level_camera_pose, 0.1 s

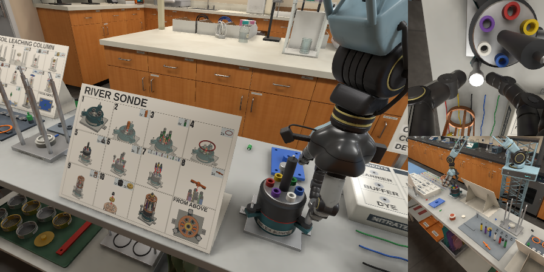R 250 348 347, 0 100 0, 34 0 94, 29, tips 0 -27 175, 30 123 159, 0 25 178, -30 125 157. Base. Camera 480, 3 51 86, 100 -6 0
R563587337500600500534500594029t500500500i500500500m500500500r500500500 B500500500

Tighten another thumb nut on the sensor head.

R562587337500600500535500594029i500503497
